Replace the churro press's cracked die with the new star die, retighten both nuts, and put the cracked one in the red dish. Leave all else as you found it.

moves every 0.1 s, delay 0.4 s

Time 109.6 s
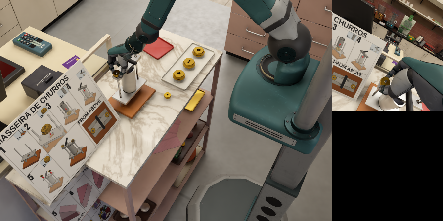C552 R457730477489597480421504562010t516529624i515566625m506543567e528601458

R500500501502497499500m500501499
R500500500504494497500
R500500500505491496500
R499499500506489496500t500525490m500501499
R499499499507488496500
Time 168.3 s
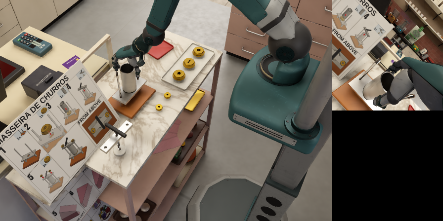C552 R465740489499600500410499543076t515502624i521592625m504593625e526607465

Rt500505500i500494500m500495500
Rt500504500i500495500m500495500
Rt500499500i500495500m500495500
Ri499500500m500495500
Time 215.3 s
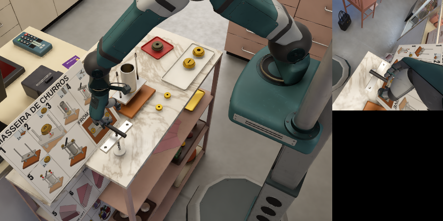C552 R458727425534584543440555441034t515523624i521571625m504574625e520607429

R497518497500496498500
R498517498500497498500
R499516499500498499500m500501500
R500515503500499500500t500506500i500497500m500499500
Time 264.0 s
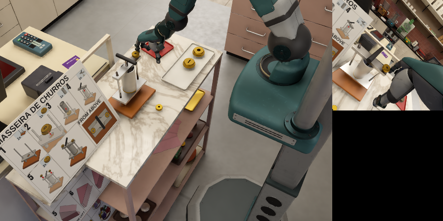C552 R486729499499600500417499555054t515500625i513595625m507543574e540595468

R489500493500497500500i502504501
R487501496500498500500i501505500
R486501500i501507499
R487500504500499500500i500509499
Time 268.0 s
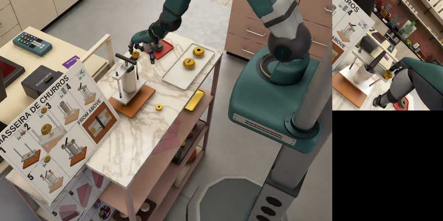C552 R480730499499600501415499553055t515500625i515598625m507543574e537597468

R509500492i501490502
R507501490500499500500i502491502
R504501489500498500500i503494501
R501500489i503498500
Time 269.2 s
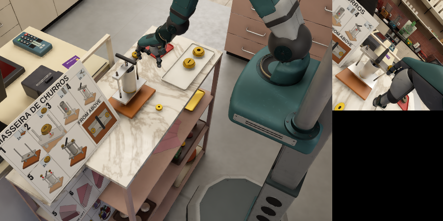C552 R486730493499600500415499552049t515500625i516587627m507543574e539595466

R488500507i499515498
R489501509500501500500i499519497
R491501512i498524497
R494501515500502501500i498529496
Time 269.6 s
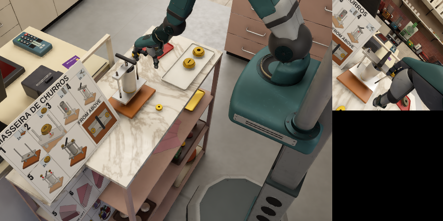C552 R483730492500600500414500550048t515500625i516584626m507543574e538595465

R496502517500503501500i497533495
R498503516i497536494
Ri496538492
R500502512i494525492
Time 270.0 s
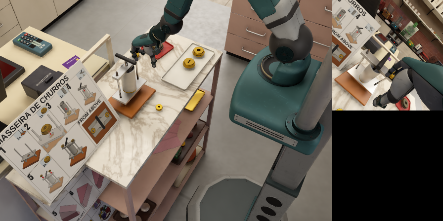C552 R480729493500600500413500550044t515500625i518577626m507543574e537596466

Ri497491502
R502498499i499481506
Ri501480506
hold
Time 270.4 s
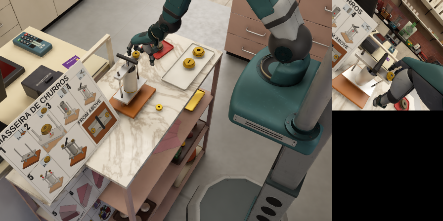C552 R479730497499600501414499552061t515500625i517609622m507543574e537597467

R500501501i501493501
Ri500494501
Ri500494501
Ri500493501
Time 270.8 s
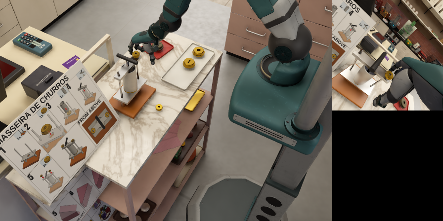C552 R479730498499600500415499553056t515500625i514599624m507543574e537597467

Ri501492501
hold
Ri501492501
hold
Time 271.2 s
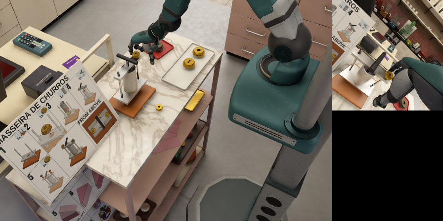C552 R479730498499600500415499553055t515500625i515597625m507543574e537597467

Ri501492502
R501500499i500494501
R498500502t500503500i500492501
R495501505t500507501i500489501m500500497
R493501506502497498500t501510501i501487501
R492500506504493496500t500505500i500494500m500500497
R490499505506489495500t500505500i500494500m500500497
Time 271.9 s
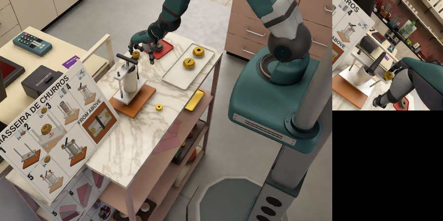C552 R479730499499600500415499553054t515500625i515595625m507543574e537597467

R491500504507488495500t500503499i500496499m500500497
R492500502507487495500t500508499i500492499m500500497
R494500501507487496500t500500499i500496499m500500505
R497499500507489497500i500499500
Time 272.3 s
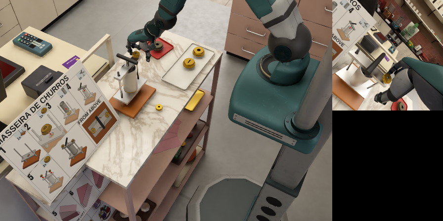C552 R476730501503600504412501547040t515509625i515583626m507543571e536598468

R499500500505491497500t500503500i500495500m500500505
R500500500503495498500i500498500
R500500500
Rt500501500i500499500
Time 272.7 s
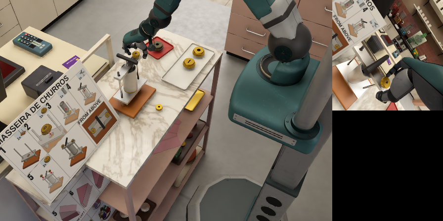C552 R473730503508599515405503530032t515513624i515577625m507543571e535599468

Rt500505499i501495499m500500499
Rt499500500i500501500m500500501
Rt500505500i500497500m500501500
Rt500504500i500498501m500500501
Rt500505500
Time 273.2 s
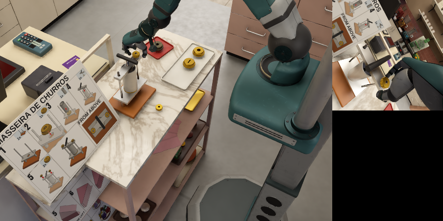C552 R473730503509598519403504525028t516516625i515575625m507543574e534599468

Rt500504500i500496500
Rt500504500i500495500
Rt500504500i500495500
Rt500504500i499500500
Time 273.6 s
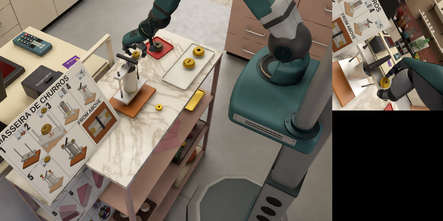C552 R473730503509598519403504525022t515520624i515572625m507544574e534599468

Rt500504500i500501500
Rt500501500i500496499
Rt501509498i502485497m500500498
Rt501519494i503476492m500500497
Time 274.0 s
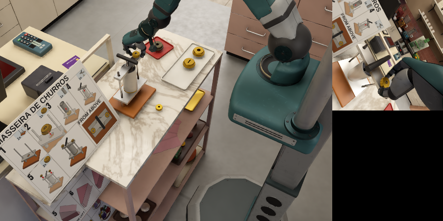C552 R473730503509598519403504525016t516525624i515568626m507543574e534599468

Rt502524492i504473490m500500497
Rm500500497
Rt502525491i504474490m500500497
Rm500500497
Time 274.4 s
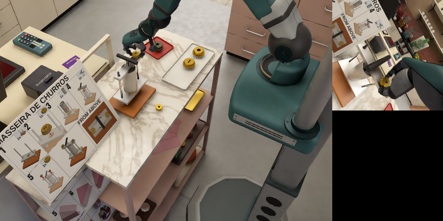C552 R473730503509598519403504525014t516527624i515568626m507543574e534599468

Ri505474490m500500497
Rm500500497
R501499501498504501500
R501499501495507502500m500500497
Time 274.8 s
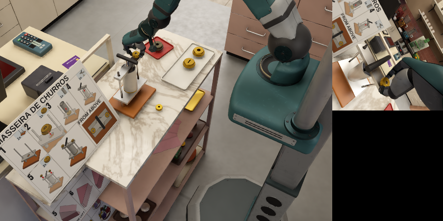C552 R473730503509598519403504525011t515528624i515566625m507543570e534599468

R500499501494510502500
R500499501493511502500
R501499502492513503500t504524492m500501498
R501499502491515504500
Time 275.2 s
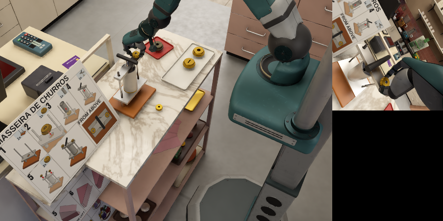C552 R473730503508598518404503526011t516529624i518566626m507543567e534599468

R501499502491516505500
R502500502491516505500
R502500502491516506500t506524491m500501500
R502500502491516506500
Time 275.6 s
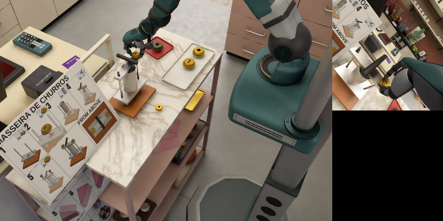C552 R473730503507600507409503541011t514529624i519566626m507544564e535599468

R502500502492516506500
R502500502493515507500
R502499501494513507500t506524491
R502499501495511506500
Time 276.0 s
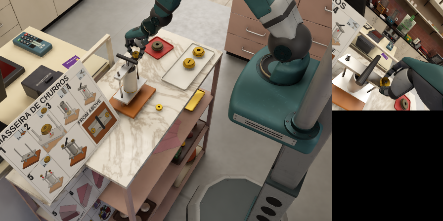C552 R473730503499600494420503560011t514528624i519566626m507544563e535599469

R501499501495510505500
R501499500496508504500
R501499500498505503500t506525491
hold
